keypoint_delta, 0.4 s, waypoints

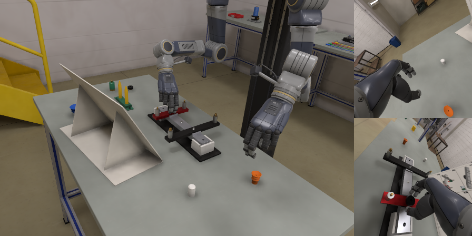R 1 551 1047, -1 100 0, 25 0 -97, 37, tips 15 21 124, 24 73 125, 6 72 125, -10 40 66, -22 39 60. L 233 440 626, 0 100 0, 68 0 74, 44, tips 15 -17 124, 23 -76 126, 6 -76 125, -10 -40 66, -21 -39 59. Base. Camera 635, 2 50 87, 100 -5 0

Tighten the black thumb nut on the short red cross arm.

R500501501460500470545501533t500499500i500499500r500500500l500500500 L500500500503500503497500497t500499500i500500500m500499500r500500500l500500499 B500500500
